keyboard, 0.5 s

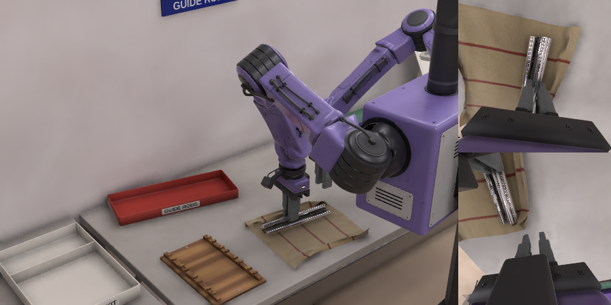R 245 953 1643, -1 100 0, -51 -1 86, 20. L 145 987 1530, 0 100 0, -50 0 87, 12. Base. Camera 1815, -1 46 89, 100 2 0

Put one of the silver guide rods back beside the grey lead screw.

R> x1 L> z15
